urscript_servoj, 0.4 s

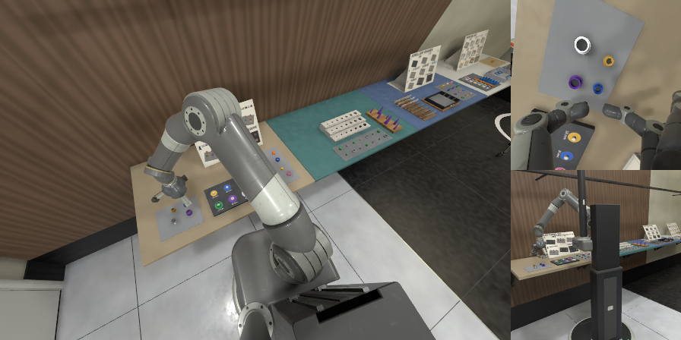R joints -24 48 25 100 -42 45 24, 475 383 73, 1 1 -100, 87 49 1, 20, tips 0 -23 158, 30 125 157, 0 21 160, -30 124 157. Torso joints 863. Base. Camera 9 137 871, 55 -16 -82, -28 -96 0
servoj([-0.4122, 0.8321, 0.4371, 1.7430, -0.7328, 0.7814, 0.4228])
rq_move(221)
set_thumb([0.000, -0.023, 0.158])
set_index([0.030, 0.125, 0.157])
set_middle([0.000, 0.021, 0.160])
set_ring([-0.030, 0.124, 0.157])
set_torso([0.863])
set_base([0.000, 0.000, 0.0000])

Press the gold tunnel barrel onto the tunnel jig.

servoj([-0.5452, 0.9308, 0.4258, 1.5802, -0.7411, 0.8432, 0.5376])
rq_move(222)
set_thumb([0.000, -0.023, 0.157])
set_index([0.030, 0.124, 0.157])
set_base([0.000, 0.000, 0.0001])
